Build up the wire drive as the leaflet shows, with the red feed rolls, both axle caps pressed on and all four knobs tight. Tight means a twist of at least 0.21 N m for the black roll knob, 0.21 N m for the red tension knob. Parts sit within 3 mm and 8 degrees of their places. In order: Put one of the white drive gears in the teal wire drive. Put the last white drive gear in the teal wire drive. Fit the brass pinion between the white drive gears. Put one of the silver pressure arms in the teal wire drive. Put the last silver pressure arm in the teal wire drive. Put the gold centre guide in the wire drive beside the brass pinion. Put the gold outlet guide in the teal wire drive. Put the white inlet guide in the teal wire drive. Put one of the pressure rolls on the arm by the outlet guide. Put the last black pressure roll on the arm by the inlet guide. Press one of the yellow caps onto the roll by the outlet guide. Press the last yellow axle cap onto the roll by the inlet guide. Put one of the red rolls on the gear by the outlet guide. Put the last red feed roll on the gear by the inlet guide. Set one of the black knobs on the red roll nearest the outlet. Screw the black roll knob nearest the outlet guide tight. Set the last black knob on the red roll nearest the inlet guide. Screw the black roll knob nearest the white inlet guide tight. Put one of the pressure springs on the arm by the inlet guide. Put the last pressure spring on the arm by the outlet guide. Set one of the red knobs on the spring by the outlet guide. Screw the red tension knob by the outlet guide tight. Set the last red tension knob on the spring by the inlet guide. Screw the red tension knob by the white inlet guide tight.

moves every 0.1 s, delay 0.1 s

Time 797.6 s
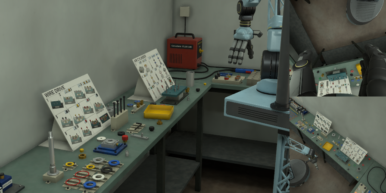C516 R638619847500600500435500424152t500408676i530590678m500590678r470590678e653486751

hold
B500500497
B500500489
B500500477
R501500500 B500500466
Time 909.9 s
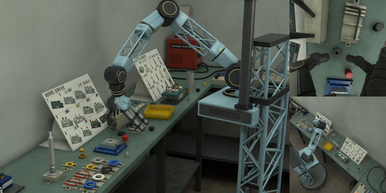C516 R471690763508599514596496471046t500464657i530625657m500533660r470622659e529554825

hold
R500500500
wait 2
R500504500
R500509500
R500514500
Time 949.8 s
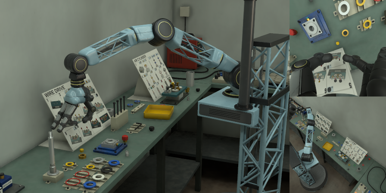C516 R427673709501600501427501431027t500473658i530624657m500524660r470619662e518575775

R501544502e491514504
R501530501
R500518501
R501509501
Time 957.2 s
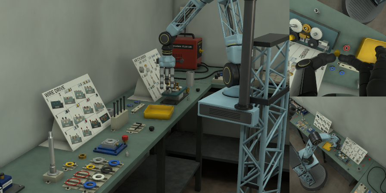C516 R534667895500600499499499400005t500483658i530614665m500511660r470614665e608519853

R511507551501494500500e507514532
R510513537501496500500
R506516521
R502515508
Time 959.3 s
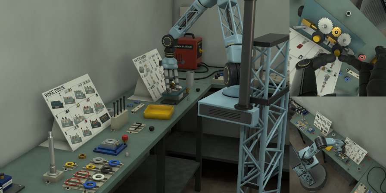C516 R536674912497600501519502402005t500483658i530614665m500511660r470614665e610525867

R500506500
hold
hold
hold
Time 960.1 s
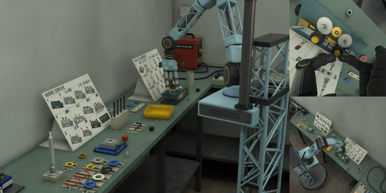C516 R536677912497600502519502402005t500483657i530614665m500512659r470614665e609526869

R500509500
R500509500
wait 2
R500504499
R500500499
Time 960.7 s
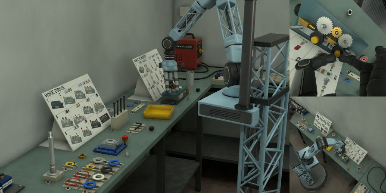C516 R536677912497600502519502402006t500483656i530614665m500512658r470614665e609526869

R500497500
R500494500
R500494500
hold
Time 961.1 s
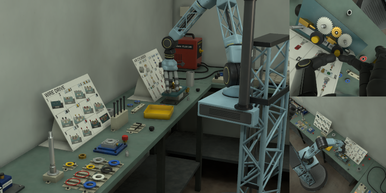C516 R536676912497600501519502402005t500483658i530614665m500512660r470614665e610526868

hold
hold
hold
R500502500
R500504500t500501499i500501500m500497498
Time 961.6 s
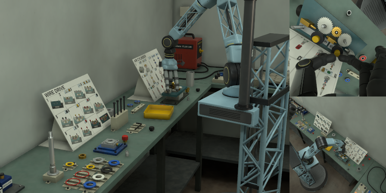C516 R536676912497600501519502402005t500483658i530614665m500512660r470614665e610526868

R500504500i500501500m500499500
R500501500t500499500i500499500m500501500
hold
Rt500499500i500499500m500502500
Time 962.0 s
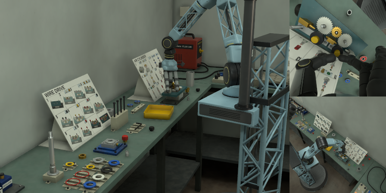C516 R536677912497600501519502402006t500483658i530615665m500511660r470614665e609526869

Rt500498500m500502500
Rt500496500m500504500
hold
Rt500496500m500504500
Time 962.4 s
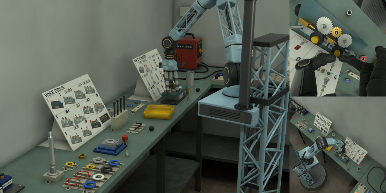C516 R536677912497600501519502402009t500481657i530614665m500514659r470614665e609526869

Rm500501500
R500498501t500497501
R500493501t500497501
R500485502500501500500t500495501m500501500
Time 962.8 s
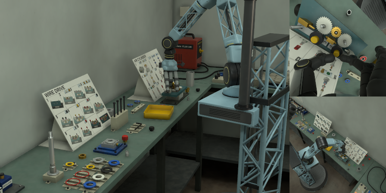C516 R536677912497600501519502402013t500479657i530614665m500516659r470614665e610526868

R501472510500508500500t500492500i500505497m500507500r500505496
R502462518499516500500t500491500i500507495m500510501r500507494
R503454525499523500500t500491501i500508494m500512501r500508494
R504449529499527500500t500491500m500512500r500506495
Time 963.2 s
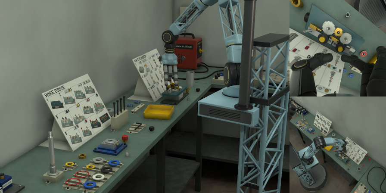C516 R537663917497600501502501400028t500471658i530619661m500523660r470619661e612522861

R503446531499528500500i500504497m500509500
R504446532499529499500r500501499
R504446533499530499500t500498500i500501499r500504496
R504448534499530499500r500505496
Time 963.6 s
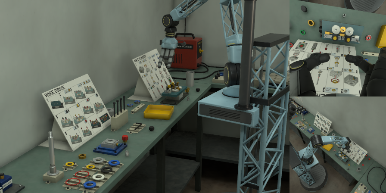C516 R539639931497600501459500409045t500465658i530625657m500533660r470621660e613519855

R505454540499530500500
R505463547499531500500i500503497
R506475554499532500500r500501499
R507486559499531500500
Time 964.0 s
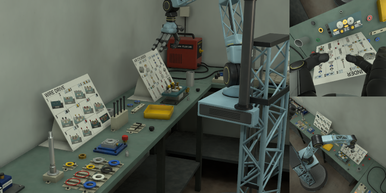C516 R541620949497600501422498437046t500464658i530622660m500533660r470625657e610522862

R508495563499530500500
R508500564499529500500
R507502564500529500500
R507502563500528500500
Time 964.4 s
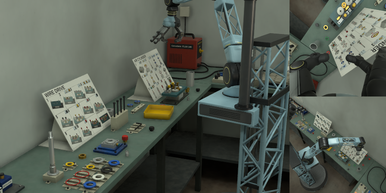C516 R544617976497600499403497478046t500464658i530622659m500533660r470625657e604535881

R507502558501526500500
R506503554501524500500
R505505548501522501500
R505510543501521501500e482540532
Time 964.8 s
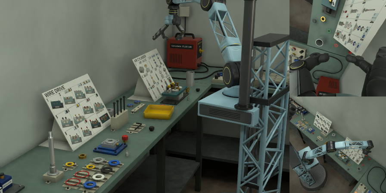C516 R547617998497600500401497512046t500464658i530622659m500533660r470625657e599548894

R506513539501519500500e478543529
R502528528501512500500e484532519
R500549514501505500500e495513509
R500562504
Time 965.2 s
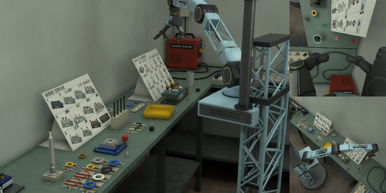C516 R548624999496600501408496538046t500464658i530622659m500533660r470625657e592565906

R500565501
R500566500
R500565500
R500564500
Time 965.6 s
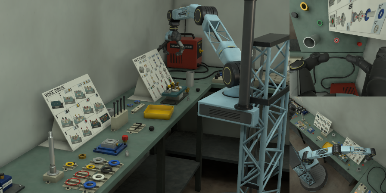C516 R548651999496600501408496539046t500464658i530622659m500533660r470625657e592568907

R500563500
R500557499
R500547499
R500535499
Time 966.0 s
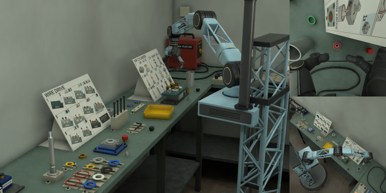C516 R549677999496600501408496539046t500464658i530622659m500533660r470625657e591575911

R500522500
R500512500
hold
hold
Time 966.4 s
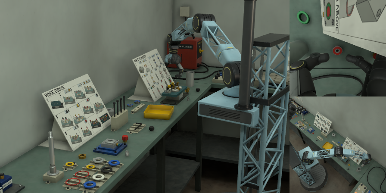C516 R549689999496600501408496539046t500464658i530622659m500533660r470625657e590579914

hold
hold
R500504500
R500508500
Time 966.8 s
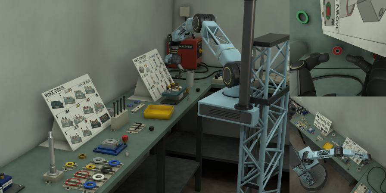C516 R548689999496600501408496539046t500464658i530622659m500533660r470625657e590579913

R499513501500500499500
R499516501
R499516500
R500514500
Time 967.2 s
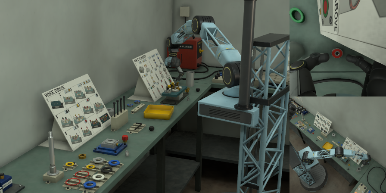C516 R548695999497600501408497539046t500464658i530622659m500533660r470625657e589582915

R500511500
R500509500
hold
hold
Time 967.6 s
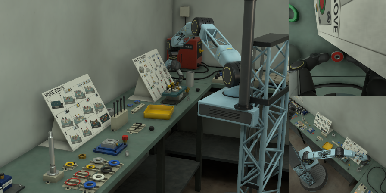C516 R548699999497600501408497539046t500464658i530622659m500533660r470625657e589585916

R500500500t500501500i500502498m500498500
Rt500504500m500495500
hold
Rm500495500
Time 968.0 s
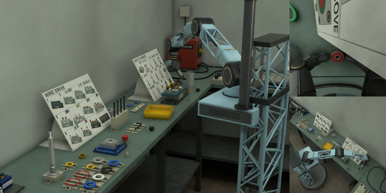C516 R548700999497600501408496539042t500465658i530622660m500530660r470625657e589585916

Rt500505500m500495500
Rt500505500m500495500
Rt500505500m500499500
Rt500501499m500497498r500499501
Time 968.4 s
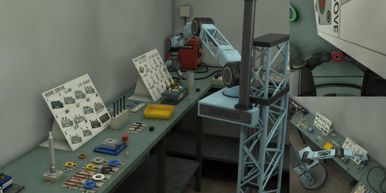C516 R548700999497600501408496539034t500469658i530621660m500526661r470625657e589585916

Rt500503498i500499500m500491496r500495504
Rt500506496i500496504m500486493r500493506
Rt500507496i500493506m500486494r500493506
Rt500509497i500493505m500487495r500492506
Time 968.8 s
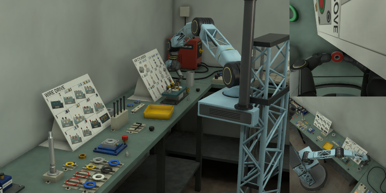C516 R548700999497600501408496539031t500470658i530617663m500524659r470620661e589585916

Ri500493505r500492506
Ri500493504r500492506
Ri500493504r500492505
R500500500i500493504m500488496r500492505
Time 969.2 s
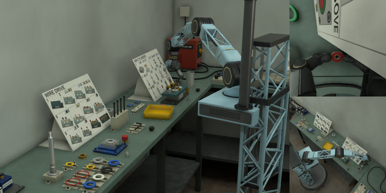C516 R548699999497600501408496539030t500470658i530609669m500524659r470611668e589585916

R500496500t500505498i500493504m500492498
R500490500i500495503m500494498r500495503
R500479500
R500467499t500507497m500491496r500499500
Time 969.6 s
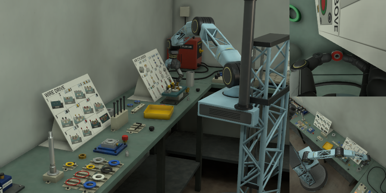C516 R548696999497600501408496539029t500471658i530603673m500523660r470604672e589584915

R500453499t500507497m500490496r500499500
R500445500t500508497m500489496r500499500
R500440500i500499500m500488495r500498501
R500439500t500509496i500498501m500487494r500497501
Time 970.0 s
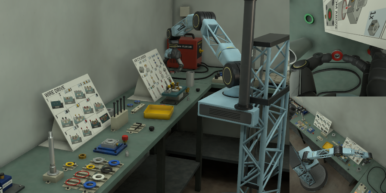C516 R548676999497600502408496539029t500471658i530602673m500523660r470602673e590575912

R502439498t500510496i500497501m500486494r500496502
R506443494499501500500i500496502m500485493r500496502
R519461484499508500500i500495502r500496502
R531480474499516500500
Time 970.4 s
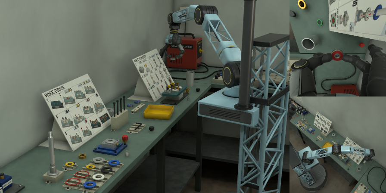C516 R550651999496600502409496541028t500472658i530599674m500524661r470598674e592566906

R538492466499520500500
R542496461500523499500
R536499456499525499500
R525499452499525499500t500510495i500499501r500498501
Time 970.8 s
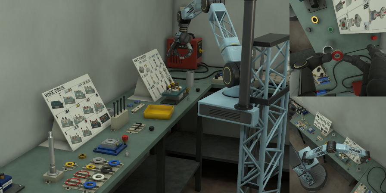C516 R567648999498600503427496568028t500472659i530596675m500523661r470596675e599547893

R503499451499524499500
R478498451498523499500
R463499452498522499500
R460500453499522499500
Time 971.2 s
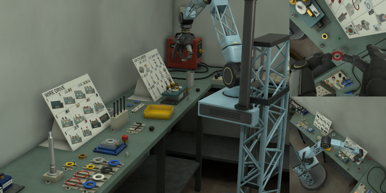C516 R563648975499600502460498592028t500472659i530595676m500523661r470595676e596531873

R467500450499522500500
R478500446499522500500
R489509444498523500500
R498521446498523500500
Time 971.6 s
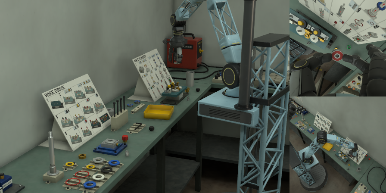C516 R553649951500600502494498600028t500472659i530595676m500523661r470594676e593524857

R502533451499522500500
R503538455499522500500
R503537461499520500500
R502532470499516500500
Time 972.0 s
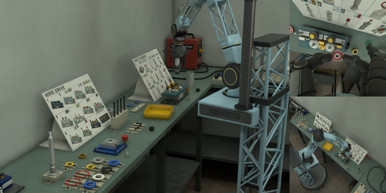C516 R554665931500600501527499596028t500472659i530595676m500523661r470594676e591521850

R501525481499510500500
R500518492
R501511498
hold
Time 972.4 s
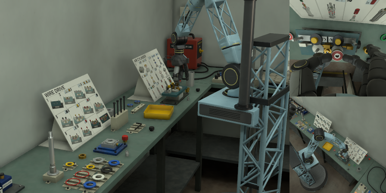C516 R554673926500600500536500593028t500472659i530595676m500523661r470594676e588522851

R500500500
hold
hold
hold
R500502500
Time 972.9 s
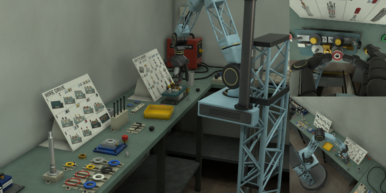C516 R554674926500600500535500594028t500472659i530595676m500523661r470594676e588523852

R501505499500500499500
R501508499
R500509500
R500508500
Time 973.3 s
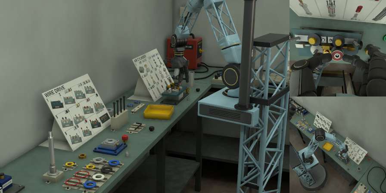C516 R554677926501600500535500594028t500472659i530595676m500523661r470594676e586524853

R500506500
hold
hold
hold
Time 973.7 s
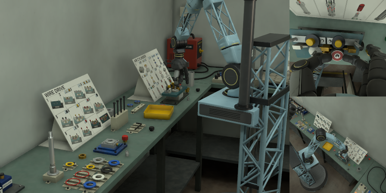C516 R554679926501600500535500594028t500472659i530595676m500523661r470594676e585525854

R500500500
R500501500t500507497m500488495
Rt500503499m500496499
Rt500499500m500501500
hold
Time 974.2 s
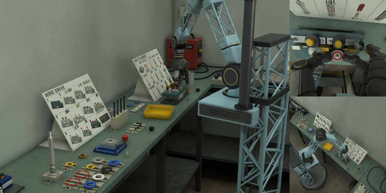C516 R554679926501600500535500594028t500472659i530595676m500523661r470594676e585525854

R500500500t500498500m500502500
Ri500510495m500504500r500510495
Rt500499500i500517491r500519489
Ri500517490m500502499r500520488
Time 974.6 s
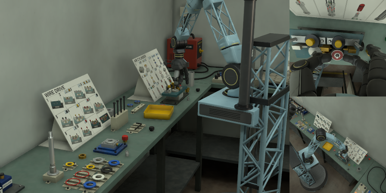C516 R554679926501600500535500594031t500471659i530597676m500525661r470596676e585525854

R500499500t500501499i500515490r500519487
R500494500i500512491r500513490
R500488499500501500500t500499500i500511491m500501500
R498481495500505500500t500495500m500505500r500505496
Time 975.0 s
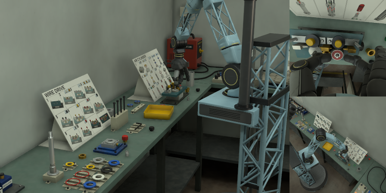C516 R554677926501600500536500593033t500471658i530619662m500527660r470621660e586524853

R494477489500509500500t500494500i500504496m500506500
R488482479500515500500
R484491470500521499500m500503500
R479498461500525499500t500498500i500501499
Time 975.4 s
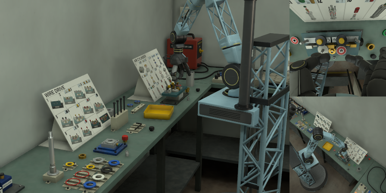C516 R552670921501600500548500588043t500466658i530624658m500532660r470624657e588521846

R476499456501528500500
R476500454501529500500
R476502455500529499500
R477507458500529499500
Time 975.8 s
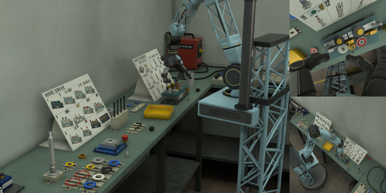C516 R541669900502600501583498556046t500465658i530624657m500533660r470624657e585517831

R478514460500529500500
R480523463500529500500
R482529467500528499500
R485530474500524499500
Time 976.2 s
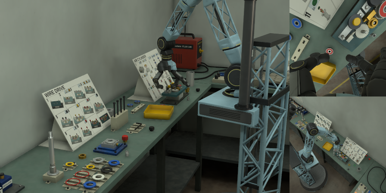C516 R533675885503600500598497519046t500464658i530624657m500533660r470624657e579519826

R489526480500518500500e477510500
R494520489500510500500
R499514497
R500507500
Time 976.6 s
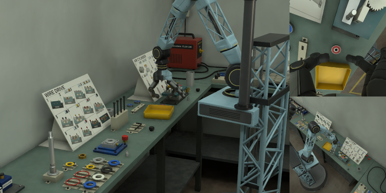C516 R528687876505600500600496491046t500464658i530624657m500533660r470624657e568523825

hold
hold
hold
hold
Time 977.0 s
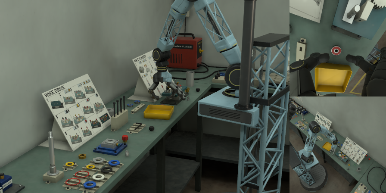C516 R528688876504600500600496491046t500464658i530624657m500533660r470624657e567524826

R500504500
R499509500
R499514500500500501500
R499516500
R500516500
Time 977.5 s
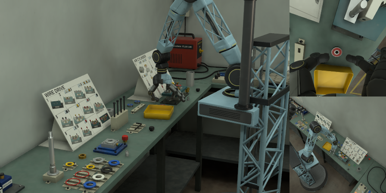C516 R527693876503600500600497491046t500464658i530624657m500533660r470624657e563526829

R500514500
R500511500
R501509500
R500505500
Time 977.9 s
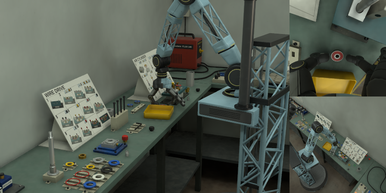C516 R527699876504600500600496492046t500464658i530624657m500533660r470624657e559529831

hold
hold
Rt500502500m500496500
Rt500503500m500495500
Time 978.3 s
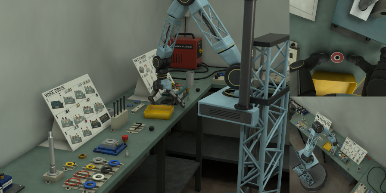C516 R527700876503600500600497491046t500464658i530624657m500533660r470624657e559529831

Rm500495500
Rt500505500m500495500
Rt500506500m500495500
Rm500495500
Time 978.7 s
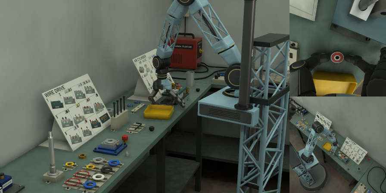C516 R527700876503600500600497491036t500468658i530624657m500527660r470624657e559529831

Rt500499500m500499500
Rt500501499i500498502m500495498r500498502
Rt500505497i500495505m500490495r500493506
Rt500508496i500493506m500486493r500493506
Ri500492506r500492506
